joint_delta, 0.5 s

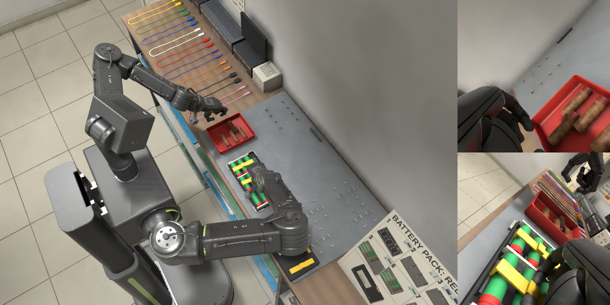R joints 93 28 -128 105 99 -12 -22, 434 3 27, 4 10 -99, 9 99 10, 6, tips 17 26 88, 15 51 91, 6 38 53, -9 36 47, -18 35 42. L joints 99 81 -124 136 29 -51 74, 430 271 101, 10 -1 -99, -99 10 -10, 13, tips 14 -21 90, 14 -57 92, 5 -36 62, -9 -34 55, -18 -32 50. Torso joints 711. Base. Camera 103 -617 1370, 19 49 -85, 88 -47 -7

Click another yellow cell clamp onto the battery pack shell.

R503517525515481474519503t499498502i499503500m500499504r500500502l500499503 L501502501502502499498499t500500500i500500500m500500500l500500500 B500500500
